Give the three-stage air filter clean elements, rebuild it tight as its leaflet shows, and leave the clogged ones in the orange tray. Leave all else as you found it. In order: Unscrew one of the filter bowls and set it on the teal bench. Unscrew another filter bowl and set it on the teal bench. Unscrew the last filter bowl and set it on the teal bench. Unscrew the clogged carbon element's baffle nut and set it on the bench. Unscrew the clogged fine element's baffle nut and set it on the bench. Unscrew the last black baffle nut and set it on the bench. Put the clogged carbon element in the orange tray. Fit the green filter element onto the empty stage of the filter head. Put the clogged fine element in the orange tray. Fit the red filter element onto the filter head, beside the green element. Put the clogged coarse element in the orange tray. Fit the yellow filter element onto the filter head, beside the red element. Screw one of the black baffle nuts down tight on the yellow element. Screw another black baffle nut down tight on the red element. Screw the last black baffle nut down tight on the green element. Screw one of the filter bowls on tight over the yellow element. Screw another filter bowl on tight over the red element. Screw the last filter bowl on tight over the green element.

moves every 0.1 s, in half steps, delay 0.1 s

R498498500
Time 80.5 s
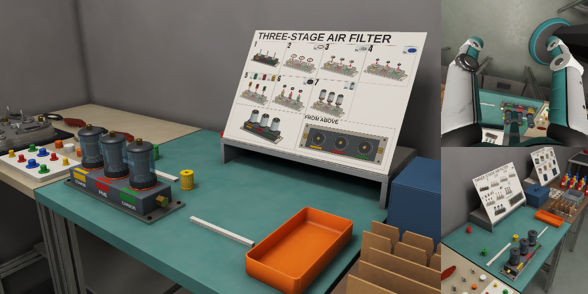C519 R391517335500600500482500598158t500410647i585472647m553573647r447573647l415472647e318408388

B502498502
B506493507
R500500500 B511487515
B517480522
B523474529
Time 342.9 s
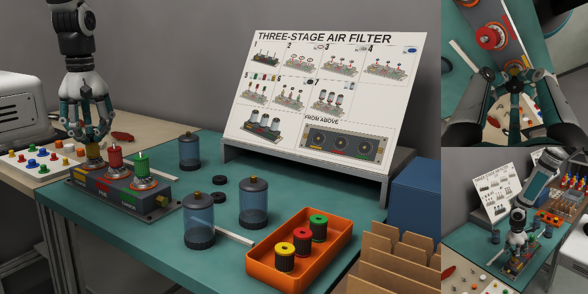C519 R417566464500600500421500561029t500478646i521492646m514518646r487519646l479494645e407414416

R500498498500602500500
R500498498502602500500
R500498498502602500500
R500498498500602500500
R500498498500602500500
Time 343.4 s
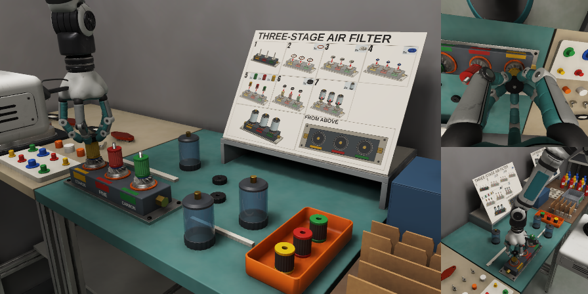C519 R417566464500600500506500600029t500478646i521492646m514518646r487519646l479493645e407413416

R500498498500602500500
R500498498500602500500
R500498498500602500500
R500498498500602500500t500509496i487507493m490489493r507488494l513502494
R500498498500604500500t500507496i490507494m491491494r505490495l510501495
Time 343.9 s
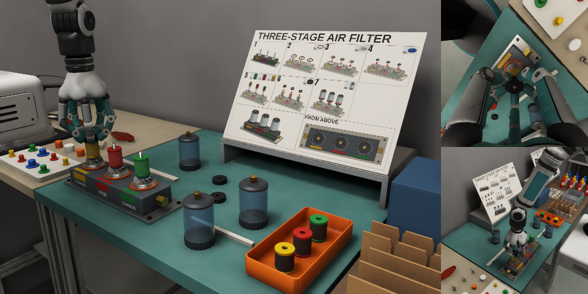C519 R417566464500600500585500552029t500478646i521492646m514518646r487519646l478494645e407414416

R500498498500604500500t500508496i489508494r505489495l511500495
R500498498502602500500t500509495i487508492m489489492r506487493l514501493
R501498496502602500500t500511494i485510491m486488491r506484491l516500492
R501498496500604500500i486512491m485490491r505483491l517498492
R500498498500604500500m483491491r503482492l517496492
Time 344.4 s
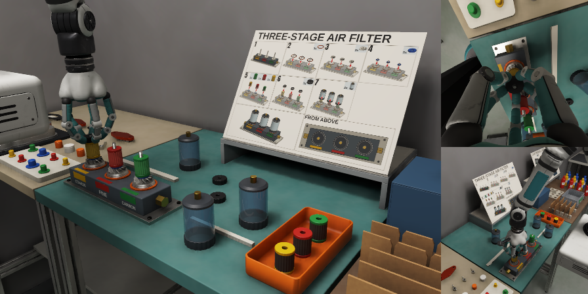C519 R417566464500600500591500459029t500478646i520489646m517515645r490520645l478497645e407414416

R500498498500606500500i487515491r501482493l517494493
R501498496500590500500i489517492m481494492r499479492l518490493
R499496496500564500500i492520492m479497493r496477492l520486492
R499498498500488500500t500511495m478499493
hold
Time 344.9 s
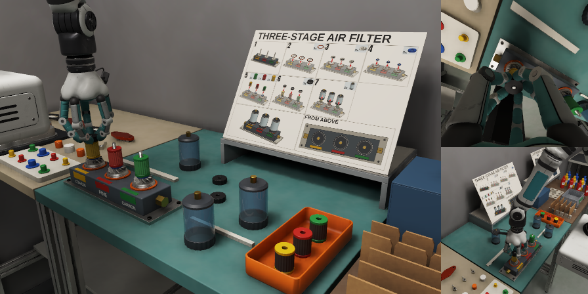C519 R417566464500600500544500410028t500478645i516487645m518511645r493522645l476501645e407414417

hold
hold
hold
R500498498500500500500
hold
hold
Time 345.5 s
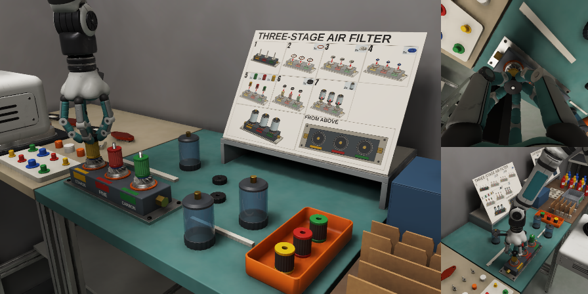C519 R418566464500600499557500418028t500477646i519496645m514514645r489521646l474497646e407414417

Ri491504496m483498493r500478490l523490490
Rt500511495i493502497m486498494r501482492l520492492
R497500497t500505498i497501499m495498498r501493497l508499497
R495500497t500500499i500500499m501500500r500501500l500500501
R495500497500500500500t500499500r499500500l499499500
R495500497500496500500i500500499m499501500r498500500
Rt500499500i501500500m499501500l499498500
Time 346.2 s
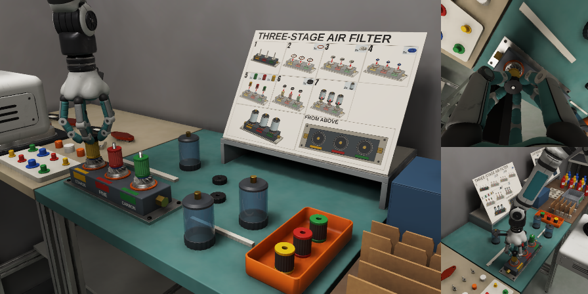C519 R418566464500600500556500417031t500476646i521500644m516515646r490523646l473498647e407414417

Rt500498500i501499500m499502500r497500500l498499500
R499498496t500497500i502498500m500502499r497501500l497499500
Rm499502499r497500500l499499500
Rt500499500i500499500m498501499l501500500
R501486496t500497500i504497501m501505500r498502500l499498500
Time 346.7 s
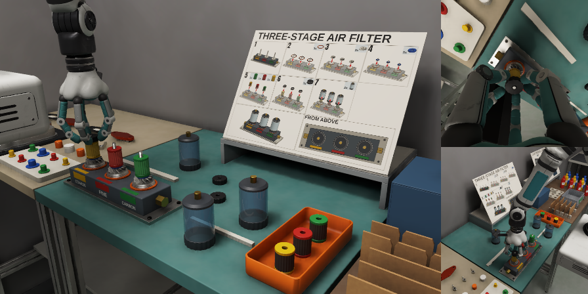C519 R417566464500600500557500418037t500473646i524499644m517518645r486524646l471496646e407414417

R501468496500498500500t500493500i508494501m504511500r495505500l495496500
R513456497500482500500t500491500i510492501m505512500r494506500l493494500
R534454496500462500500i508493501m504508501r495504500l495495500
R565472495500444500500m502503501r497502500
R590494495500434500500
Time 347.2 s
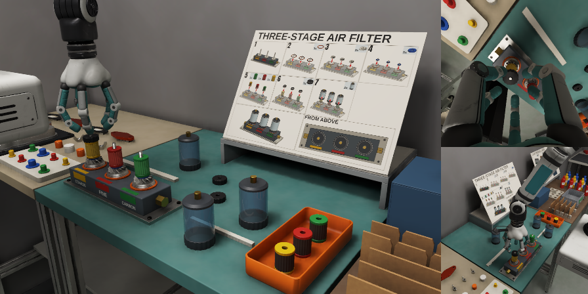C519 R421558464500600500569500427055t500464646i533491646m521529645r480529646l466490646e407410409

R604514494500430500500
R609528493500426500500l500499500
R611536494500426498500
R612540494500426498500
R613542492500424498500r499500500
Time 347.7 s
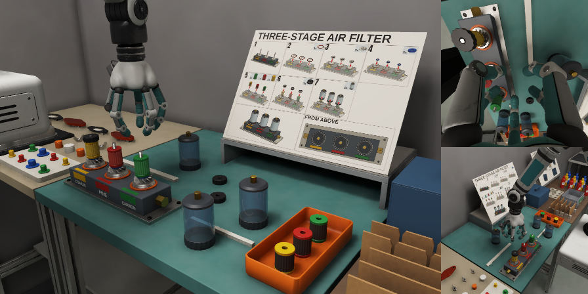C519 R448562464499600500599501485057t500463646i535489646m522530646r479530646l465489646e420415414

R615546493500422498500
R615552493500420498500
R611558494500418498500
R604564494500418498500
R578560494500428498500
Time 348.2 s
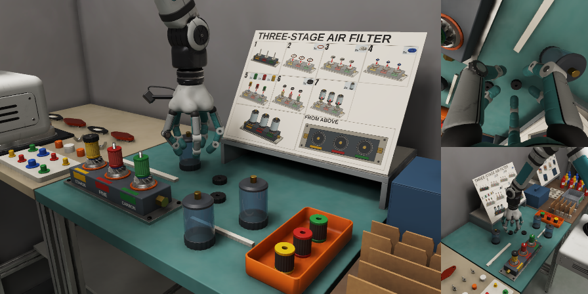C519 R479576463499600500583501556058t500463646i535489646m522530646r478529646l465488646e441429421

R544552496500444498500
R519530498500468498500
R504510499500488498500
hold
hold
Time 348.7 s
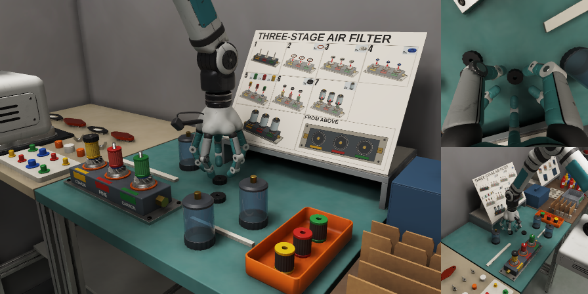C519 R491587462499600500552501585058t500463646i535489646m522530646r478530646l465488646e451439424

hold
hold
hold
R498498500
hold
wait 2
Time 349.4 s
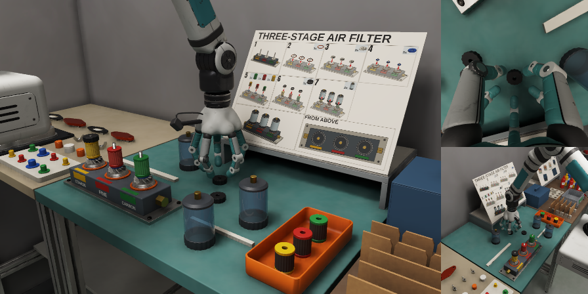C519 R491587463500600500552500585058t500463646i535489646m522530646r478530646l465488646e450439424

R500512498t500502500i498500500m499498500r502498500l502501500
R499524498t500506500i495501500m497495500r504495500l506502500
R499526498t500509500i492502500m495493500r506493500l509503500
R499520498t500510500i490503500m493491500r507491500l511504500
R499514498t500511500i490503500m493491500r507491500l511504500
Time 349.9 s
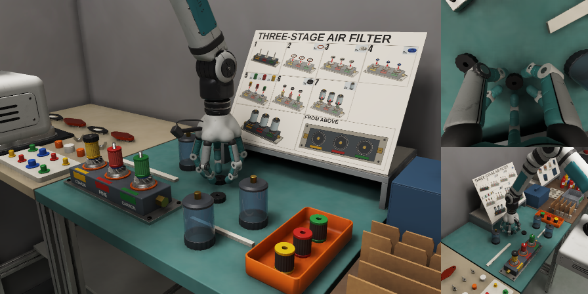C519 R491592463500600500552501585044t500471646i529491646m518525646r482524647l471491647e452442426

Rt500501500i499500500m499499500r501498500l502501500
R500500498t500505498i493502497m496494497r505494497l507502497
Rt500509495i487504494m492489493r508489493l513504493
Rt500508496i488504495m493490494r507490494l512504494
Ri490504495
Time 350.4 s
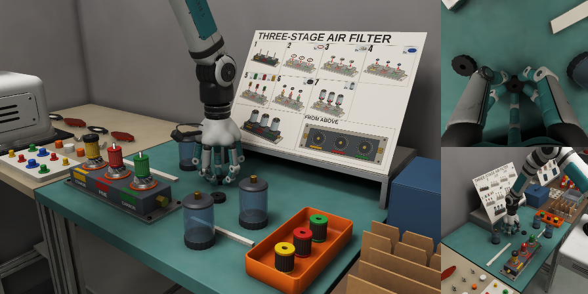C519 R491593462500600500552500585030t500477646i522493645m514519645r487518646l479493646e453443426

Rt500507497i490504495m493491495
R500490498t500508497i489504495r506490495
R499482498500496500500r507490494l512504494
R487468495500474500500t500508496i489504494m492491494
R473454493500446500500i488504494m492490494r507489494
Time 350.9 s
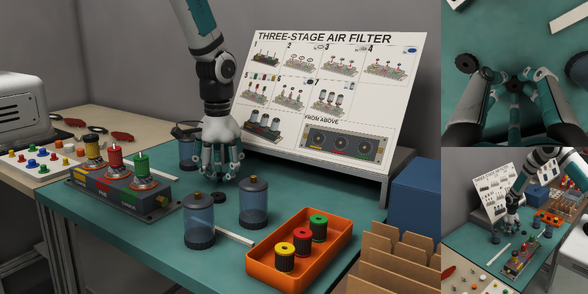C519 R491591462500600500549500587030t500477646i522493645m514519645r487518646l479493646e452442426

R455444489500418500500t500509495i487505493r508488493l513504493
R438442485500402500500t500510495i486505493m491488493r509487492l515505492
R428444483500396500500i485505492
R424446482500392502500m490488492
R420448481500392502500t500510495
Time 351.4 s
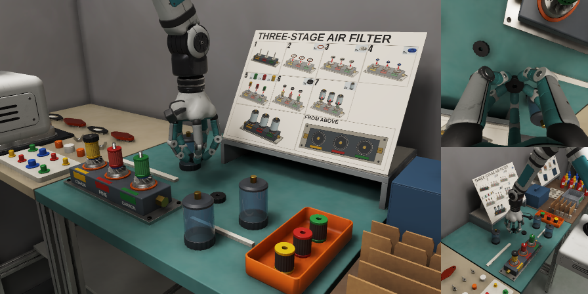C519 R475576459501600500467500594029t500478645i522493645m514519645r487518646l479493645e441428420

R420450483500394500500
R418452482500394500500
R418454480500392502500
R418456480500392502500
R418458480500394502500
